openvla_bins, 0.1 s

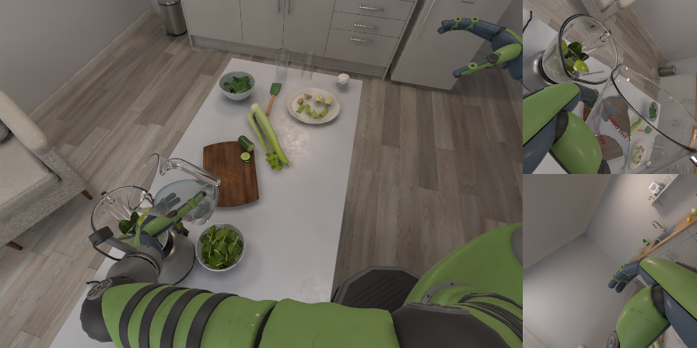R 412 -270 583, -99 -3 16, 9 -91 40, 118, tips 15 -28 141, 23 110 144, 6 110 144. L -158 53 576, 53 -60 60, 65 -17 -74, 102, tips 13 9 145, 24 -107 143, 6 -108 143. Camera 956, -1 -57 -82

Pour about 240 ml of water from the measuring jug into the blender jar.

128 128 128 128 128 128 255 128 128 128 128 128 128 128 128 128 128 128 128 128 128 128 187 128 128 128 128 128 128 128 128 128
